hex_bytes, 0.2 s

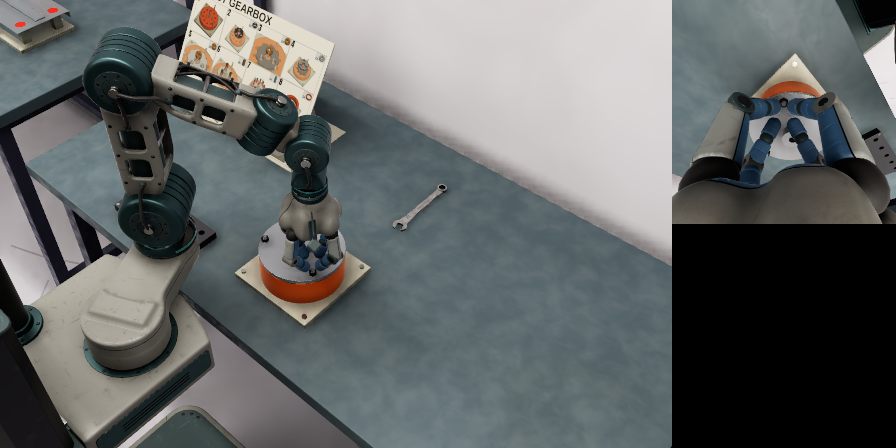R -40 984 865, 0 100 0, -77 0 64, 20, tips 0 -20 157, 20 0 157, 0 19 158, -20 0 157. Base. Camera 1966, 0 72 69, 100 0 0

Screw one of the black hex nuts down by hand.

80A7F98427FF800670E35800800800800800800800800800800800800800800800
